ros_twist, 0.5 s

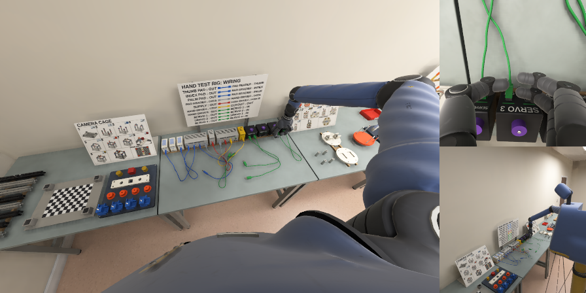R 781 -628 44, 0 0 -100, 1 100 0, 12, tips 0 -18 158, 15 16 160, -15 17 160. Base. Head -12 52. Camera 130 -25 890, 60 -12 -79, -21 -98 0

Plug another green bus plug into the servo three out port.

twist: {linear: {x: 0.011, y: 0.002, z: 0.001}, angular: {x: 0.00, y: 0.00, z: 0.00}}
gripper: {position: 0.012}
thumb: {thumb_x: 0.000, thumb_y: 0.000, thumb_z: 0.000}
index: {index_x: 0.000, index_y: 0.000, index_z: 0.000}
middle: {middle_x: 0.000, middle_y: 0.000, middle_z: 0.000}
cmd_vel: {linear: {x: 0.000, y: 0.000}, angular: {z: 0.000}}
head: {pan: 0.00, tilt: 0.00}
